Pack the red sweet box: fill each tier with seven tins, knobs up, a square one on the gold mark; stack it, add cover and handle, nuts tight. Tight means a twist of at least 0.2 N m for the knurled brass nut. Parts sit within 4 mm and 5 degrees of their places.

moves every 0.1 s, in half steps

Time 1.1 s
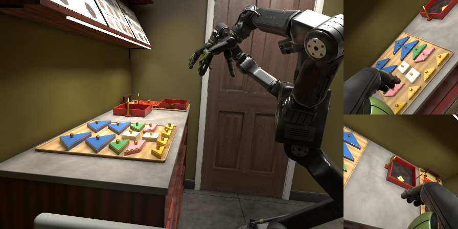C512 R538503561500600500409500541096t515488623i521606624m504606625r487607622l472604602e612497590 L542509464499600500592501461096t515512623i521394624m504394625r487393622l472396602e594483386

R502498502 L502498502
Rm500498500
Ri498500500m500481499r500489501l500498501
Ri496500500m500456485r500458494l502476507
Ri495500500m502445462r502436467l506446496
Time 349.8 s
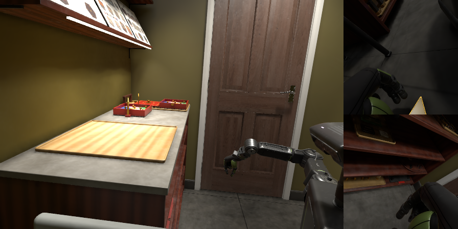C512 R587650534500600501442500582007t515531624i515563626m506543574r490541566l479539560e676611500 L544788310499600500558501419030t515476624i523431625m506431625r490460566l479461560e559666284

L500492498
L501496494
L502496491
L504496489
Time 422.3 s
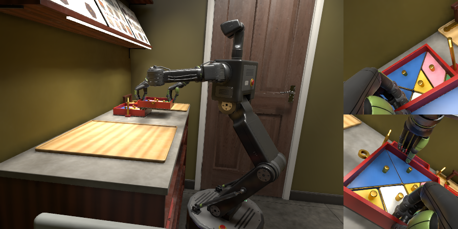C512 R500562618492599490401494514001t516538624i523554625m505555625r487555621l473555609e572518685 L447562619501599512599500488001t516463624i521446625m505446626r488445622l473447609e480518531

R474494503t504530486m500494497r501493497 L474494503
R474494505 L474494503
R476494504 L476494504
R478494504 L478494504
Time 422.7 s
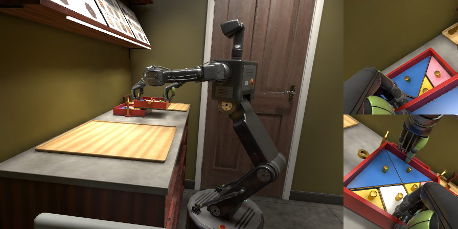C512 R494562619492599490401494514001t516538624i523554625m504555625r487555621l473555609e570518683 L441562620501599512599500488001t516463624i521446625m505446626r488445622l473447609e480518533

R480494504 L478492504
R480494504 L478492504
R480494502 L478492504
R480494502 L480494504
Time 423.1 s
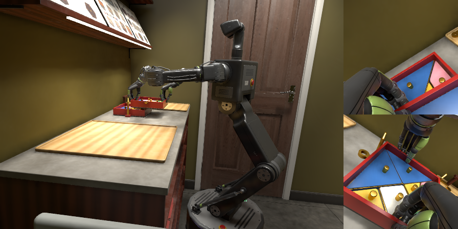C512 R489562620492599490401494514001t516538624i523554625m504555625r488555621l473555609e568518681 L436562621501599512599500488002t516463624i521447625m505446626r488445622l473447609e479518535

R480494502 L480494504
R478494504 L478492502
R478494504 L478492502
R478494502e487490486 L478492504500496502500
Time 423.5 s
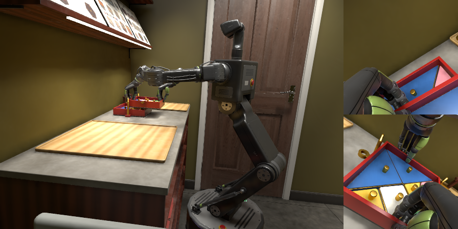C512 R483562621492599490401494514001t516538624i523554625m504555625r488554621l473555609e566518679 L430562621501599513599500488001t516463624i521446625m505446626r488445622l473447609e479518537

R478492502 L478494504e497494517
R478492504 L480494504
R480492504 L480492504
R482492503 L482492503
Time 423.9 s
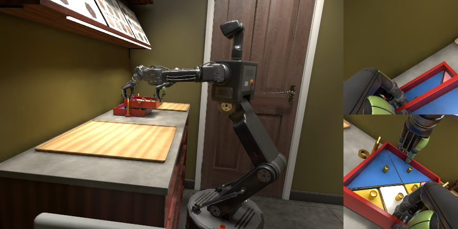C512 R479562621492599490401494514001t516538624i523554625m504555625r488554621l473555609e564517676 L425562622501599512599501488001t516463624i521447625m505446626r488445622l473447609e479517539

R484494503l499499500 L484494503
R486494503 L486494503
R488494502 L488494502
R492494501l500498499 L492494501
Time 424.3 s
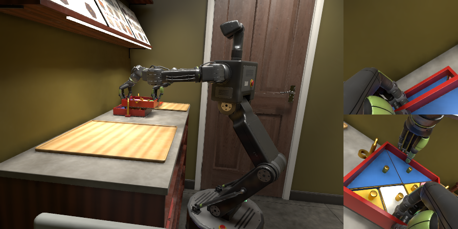C512 R474562622492599490401494514001t516538624i523554625m504555625r488554621l473555609e562517674 L421562623501599512599501488001t516463624i521447625m505446626r488445622l473447609e479517542

R496494501 L496494501
R498494500 L498494500
hold
hold
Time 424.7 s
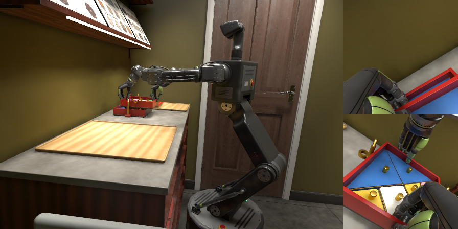C512 R473562622492599490401493514001t516538624i523554625m504555625r488554621l473554608e562517673 L420562623501599512599501488001t516463624i521447625m505446626r488445622l473447609e478517542

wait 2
Li499511495m499508496r500503499
R507492503 L507492503
hold
L507492503
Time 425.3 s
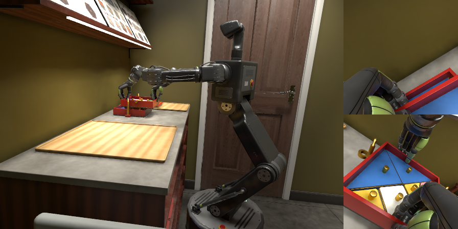C512 R473562622492599490401493514001t516538624i523554625m504555625r488554621l473554608e562517674 L420562623501599512599501488001t516463624i521446625m503446626r488446622l473447609e478517542

hold
hold
R502492500 L504492499
R502490500 L502490500
R502486500 L502486502
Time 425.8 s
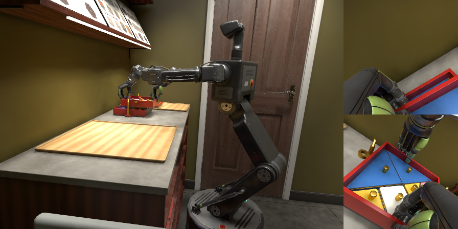C512 R473561622492599490401493514001t516538624i523554625m504555625r488554621l473554608e562517674 L420561623501599512599501488002t516463624i521446625m503446626r488445622l473447609e478517542

R500484500 L502484502
R498482500 L500482500
R498480500502502502500 L498480500
R498480500 L498480500502498500500
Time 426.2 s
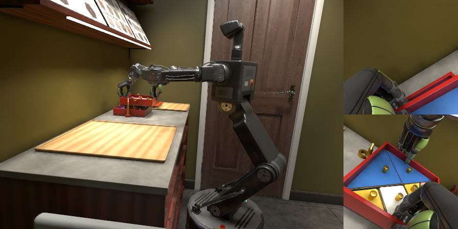C512 R472558623492599491401493515001t516538624i523554625m504555625r488554621l473554608e561515673 L419559623501599513599501488001t516463624i521446625m503446626r488445622l473447609e478516543

R498478500 L498478500
R496478499500500500500 L498478498
R496480499 L498478500
R496480501 L498480500
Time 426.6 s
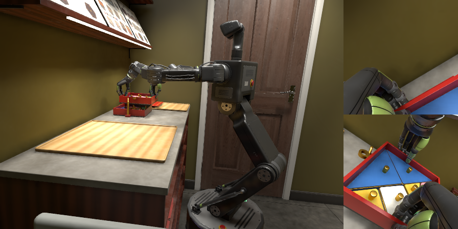C512 R470555622492599491401493514001t516538624i523554625m504555625r488554621l473554608e560514672 L417555623501599513599500488002t516462624i521446625m503446626r488445622l473447609e478515544

R496482501 L498482500
R494482501 L496484501
R494484501 L496484501
R492484499 L494484501
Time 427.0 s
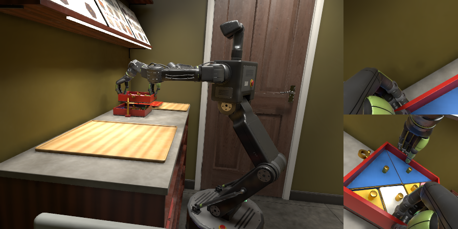C512 R468553623492599491401493514001t516538624i523554625m504555625r488554621l473554608e560512671 L415553623501599513599500488001t516462624i521446625m503446626r488445622l473447609e478514545

R492486499502502502500 L494486501
R492486499 L492486501502498500500
R490486502 L492486501
R490488502i497483492l501498500 L492488499
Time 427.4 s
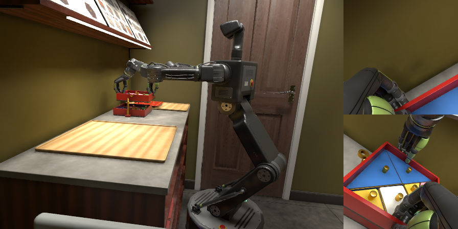C512 R466551623492599492401493514001t516538624i523554625m504555625r488554621l473554608e558511669 L413552623502599514599500488001t516462624i521446625m503446626r488445622l473447609e478513547

R492490501 L492490501
R492492499 L492492501
R492492499i494481491l501498499 L494492501
R494494499 L494494501
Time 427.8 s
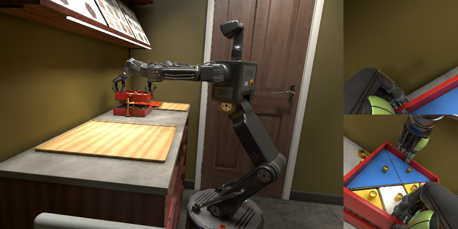C512 R463551623492599492401493514001t516537625i525553625m504554625r488554621l474554609e557511666 L410551624502599514599500488002t516462624i521446625m503446626r488445622l473447609e478513549

R492494501 L494494501
R494496501i498485493l500499500 L494496501
R494496501i499486494 L494496501t503469485r501504499l500505498
R496496501i500487494l499500500e494494487 L496496501
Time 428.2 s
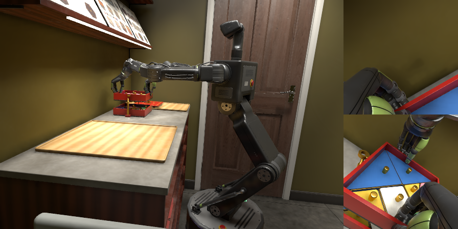C512 R461551623492599492401493514001t514537625i518553625m504554624r488554621l473553608e556511664 L408552624502599514599500488002t515462624i521446625m503446626r488446622l472447609e478513551

Ri502489496l499499500
R502496500 L502496500
Ri501488495
R504498499i500486494 L504496499
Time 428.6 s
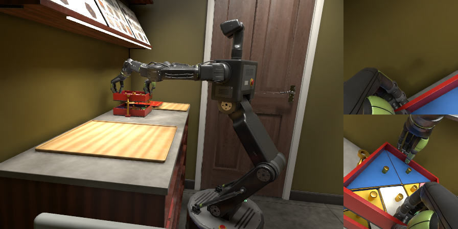C512 R460552623492599492401493514002t515537625i520554625m504554625r488554621l473553609e556511664 L407552624502599514599500488002t515462624i521446625m503446626r488446622l472447609e478513551

R504498499 L504496501
R504498499
R504496499 L504496499i499511496r500504498l502505498
hold
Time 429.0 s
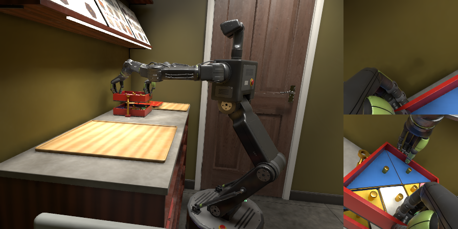C512 R460552623492599492401493514002t515537625i521553625m504554625r488554621l473553609e556511664 L407553624502599514599500488002t515463624i521446625m503446626r488446622l472447609e478513551

hold
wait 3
R504496499 L504494501
R504498499t505531485i499486493l498499500 L504496501
R504498499 L504498499
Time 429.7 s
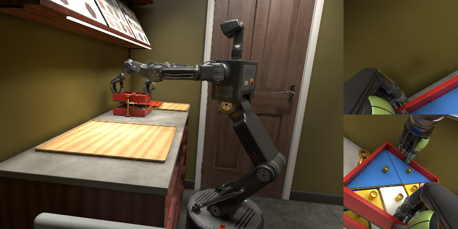C512 R460553623492599492401493514002t515537625i520553625m504554625r488554621l473553609e556511664 L407553624502599514599500488002t515463624i521446625m503446626r488446622l472447609e478513551

R504498501 L504498499
R504498501 L504498499
R504500501
R504500499500502500500i500487495l499498500 L504498499502496502500
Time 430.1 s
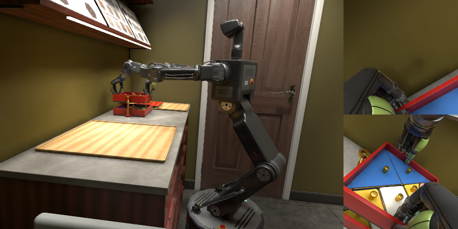C512 R460554623492599492401493514001t515538625i520554625m504554625r488554621l472552609e556512664 L407554624502599514599500488002t515463624i521446625m503446626r488446622l472447609e478513551

R506498499 L504500499
R506498499 L506500499
R504500501502502500500t504531486i499486494r501493496 L504498499
R504502499 L504500499502498500500
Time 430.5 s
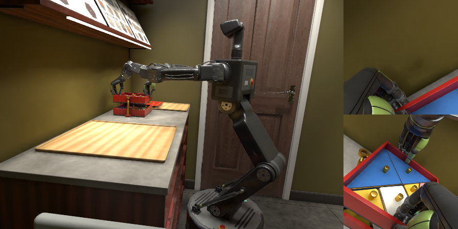C512 R460555623492599493401493514002t515538625i520554625m504554625r488554621l472552609e556512663 L407556624501599515599501488002t515463624i521447625m503446626r488446622l472447609e478514551

R504502499 L504502499
R504502499i501487495 L504502499
R504502501 L504502499
R506502501 L506502501
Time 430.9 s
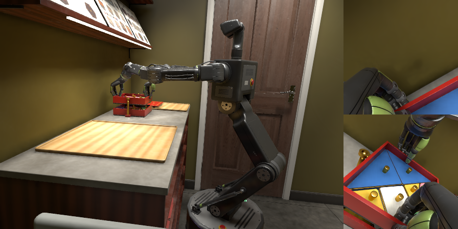C512 R460557623492599493401493514002t515537625i520554625m504554625r488554620l471552609e556513663 L407558624502599515599500488002t515463624i521447625m503446626r488446622l472447609e479515550

R506502501 L506502501
R504502499 L504502499502498500500
R504504499500502500500 L504504499
R504504499i500486494m500495498r501494497l501499499 L504504499
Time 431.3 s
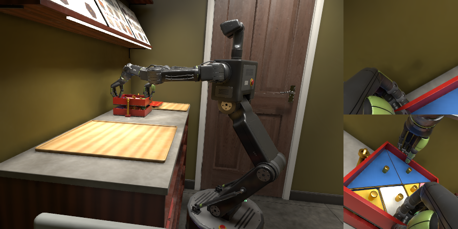C512 R460559623492599493401493514002t515537625i520554625m504554625r488554620l472552609e556514663 L407560624502599516599500488002t515463624i521446625m503446626r488446622l472447609e479516550

R504502501 L504502501
R504502501 L504502501
R506504499 L504502501
R506504499i498485493l501498500 L504500499
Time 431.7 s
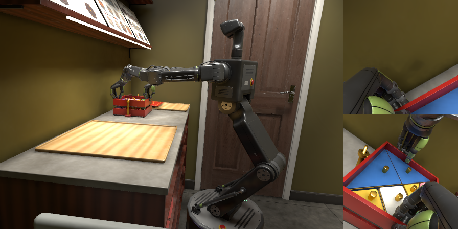C512 R460561623492599493401493515002t515538625i522554626m504555625r488554620l472552608e556516663 L407562624502599516599500488002t515463624i521447625m503446626r488446622l472447609e479517550

R504502499 L504500499
R504500499 L504500499
R504500499 L504502499
R504500499 L506500501
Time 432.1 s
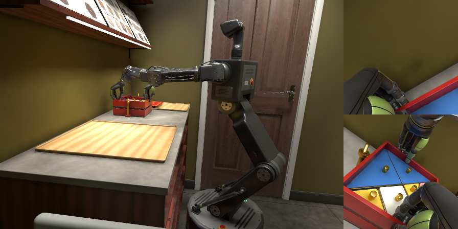C512 R460562623492599493401493515002t515537625i522553625m504554625r488554620l473551609e556516663 L407563624502599516599500488002t515463624i521447625m503446626r488446622l472447609e479518550

R506500499 L506500499
R504498499 L504498499
R504498499 L504498499
R504498499
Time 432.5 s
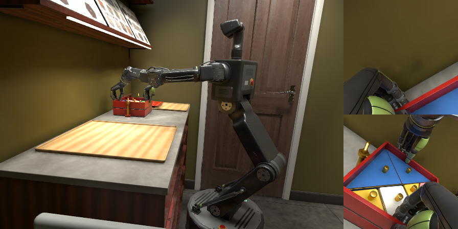C512 R460564623492600494401493515002t515537625i522553625m504554625r488554620l473551609e556517663 L407564624502599516599500488002t515463624i521446625m503446626r488446622l472447609e479519550

R506498499 L506498501
R506500499 L504498501
R504494501t505532485i498486493r501495498 L504494499
R504494499
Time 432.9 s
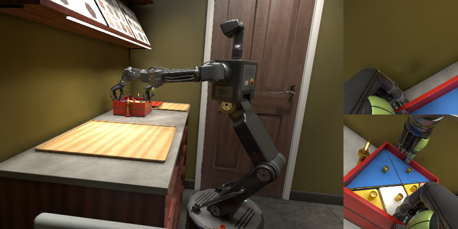C512 R460564623492600494401493514002t515537625i521554625m504554625r488554620l473551609e556517663 L407565624502599516599500488002t515463624i521446625m503446626r488446622l472447609e479519550

hold
Ri500487495
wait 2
Rt504530486r500496498 Lt503470487m501507497r500503499l500504499
R504498499500500500500t502515495i500494498m500498499r500498499l500499500 L504496501500500500500t501485495i499505498m501503499r500501499l501502499
Rt500499500i500501500m500501500r500501500l500501500 Lt500501500i500499500m500499500r500499500l501500500
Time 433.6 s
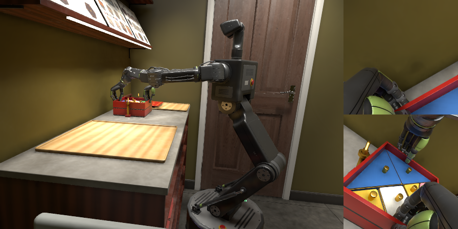C512 R460564623493600494401493514002t515537625i520554625m504555625r488555621l473551609e556517662 L407565624502599516599500487002t515463625i521446625m503446626r488446622l472447609e479519550

Rt500498500i500502500m500503500r500502500l500502500 Lt500502500i500498500m500498500r500498500l500498500
Rt500496500i499504500m500504500r500504500l500503500 Lt500504500i500496500m499496500r500496500l499496500
Rt500490499i500511499m500511500r500511500l500519501 Lt500510499i500488500m500491500r501492499l499488500
R504498501i500511499m500509500r500510501l500518500 Lm500489499r500492499l500486500
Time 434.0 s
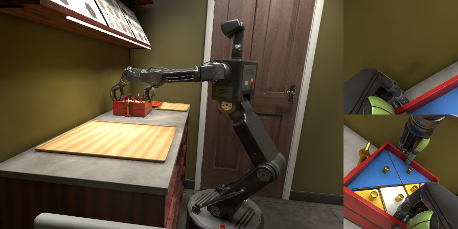C512 R460564623493600494401494514012t515532625i520559625m504560625r488560621l472557609e556517662 L407564624502599516599500487012t515468625i521441625m503441626r488441622l472442609e479519551

Rt500494500i501508500l501511500 Lt500506500i500493500r500492500l500491500
Rt500499500l500503499 Lt500501500i500498500m501496500l501495500
hold
Rr499500500
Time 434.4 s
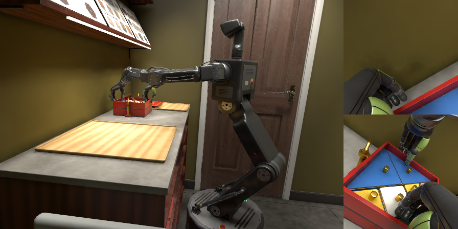C512 R460564623493600494401494514024t515527624i521567625m504566625r488566622l472569609e556517662 L407564624502599516599500488025t515473624i521434625m504433626r488434622l473431609e479519551

Ri500499500 Lm500501500
hold
R504494501 L504494499
R504488501 L504488499
R504482499 L504480499
R504476499 L504476499
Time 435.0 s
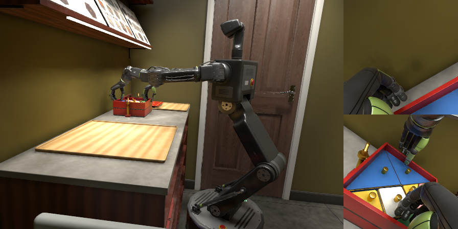C512 R460562623493600494401494515024t515527624i521566625m504566625r487566622l472569609e556516662 L407563624502599516599500488024t515473624i521434625m504434625r488434622l473431609e479518550

R504472499 L504472501498500502500
R506470501 L507472503496500503500
R509470502 L509474504494500503500
R511470502 L509478506494500503500
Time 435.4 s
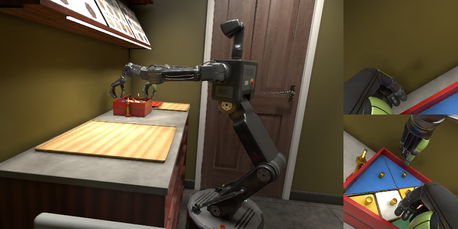C512 R461556623493600494401494515024t515527624i521566625m504566625r487566622l472569609e556514663 L408558624501599514599501488024t515473624i521434625m504434625r488434622l473431609e479516551

R515474503 L512484508492500503500
R518478507500500502500e505480513 L516488511492500503500
R519480515500502502500e508472521 L521492514492500503500
R522482520502504502500e515474524 L522492518492500503500
